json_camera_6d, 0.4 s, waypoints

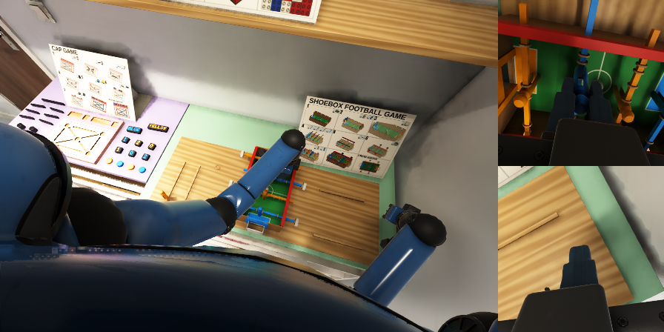R 478 162 739, 28 6 96, 83 49 -27, 0. L 135 29 886, 0 47 88, -31 84 -45, 17. Base. Camera 923, 0 -48 -88
{"right": {"position": [0.478, 0.162, 0.739], "rotation": [0.484, -0.870, -0.094, 0.828, 0.490, -0.274], "gripper": 0.000}, "left": {"position": [0.135, 0.029, 0.886], "rotation": [0.952, 0.271, -0.142, -0.306, 0.839, -0.451], "gripper": 0.017}, "base": [0.000, 0.000, 0.000]}

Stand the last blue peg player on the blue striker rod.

{"right": {"position": [0.479, 0.162, 0.739], "rotation": [0.484, -0.870, -0.094, 0.828, 0.490, -0.274], "gripper": 0.000}, "left": {"position": [0.136, 0.032, 0.890], "rotation": [0.952, 0.271, -0.141, -0.305, 0.839, -0.450], "gripper": 0.000}, "base": [0.000, 0.000, 0.000]}
